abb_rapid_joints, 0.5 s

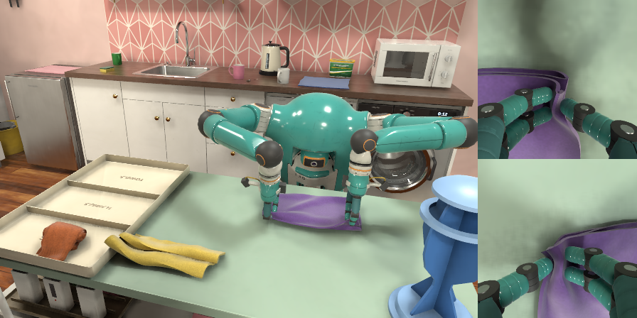R joints 130 50 -84 77 -64 99 55, 538 -97 823, -29 0 -96, -96 -1 29, 11, tips 0 -14 141, 12 15 144, -12 14 144. L joints 134 69 -85 109 -80 84 70, 523 142 834, 12 0 -99, 99 2 12, 7, tips 0 11 143, 12 -13 145, -12 -12 145. Torso joints 278. Base. Camera 1436 46 1408, -88 -24 -41, -27 96 1
T_ROB_R: MoveAbsJ [129.9,50.4,-84.2,77.4,-64.2,98.8,55.1], vmax, fine, tool0;
T_ROB_R: g_MoveTo 11.0;
T_ROB_R: Set_thumb [0.0,-13.5,141.4];
T_ROB_R: Set_index [11.5,14.8,143.8];
T_ROB_R: Set_middle [-11.5,14.4,143.6];
T_ROB_L: MoveAbsJ [133.7,68.5,-85.4,109.2,-80.2,84.1,70.5], vmax, fine, tool0;
T_ROB_L: g_MoveTo 6.9;
T_ROB_L: Set_thumb [0.0,11.3,142.8];
T_ROB_L: Set_index [11.5,-13.1,144.6];
T_ROB_L: Set_middle [-11.5,-12.3,144.7];
Set_torso [278.1];
Set_base [0.0,0.0,0.0];

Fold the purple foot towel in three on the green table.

T_ROB_R: g_MoveTo 16.9;
T_ROB_R: Set_thumb [0.0,-17.8,145.1];
T_ROB_R: Set_index [11.5,15.9,145.3];
T_ROB_R: Set_middle [-11.5,15.5,145.2];
T_ROB_L: g_MoveTo 12.5;
T_ROB_L: Set_thumb [0.0,14.2,144.2];
T_ROB_L: Set_index [11.5,-15.3,146.7];
T_ROB_L: Set_middle [-11.5,-13.2,145.7];
Set_base [0.0,-0.1,0.0];
